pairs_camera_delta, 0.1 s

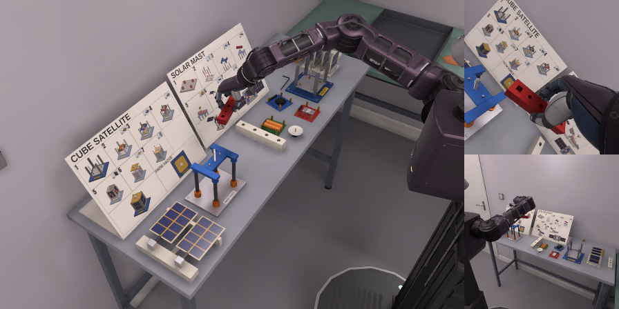R -10 -143 1314, 0 70 72, -94 -24 24, 23, tips 13 21 104, 20 56 106, 6 56 105, -9 36 47, -18 35 43. Base. Camera 1099, 0 -70 -71

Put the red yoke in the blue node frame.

position x=-20 y=+40 z=-36 rotation rx=-0.1 ry=+3.9 rz=+4.6 grip=-15 thumb thumb_x=+2 thumb_y=+21 thumb_z=-7 index index_x=-1 index_y=-12 index_z=-3 middle middle_x=+0 middle_y=-9 middle_z=-3 ring ring_x=+0 ring_y=+0 ring_z=+0 little little_x=+0 little_y=+0 little_z=+0 | base forward=+0 left=+0 turn_left=+0.0
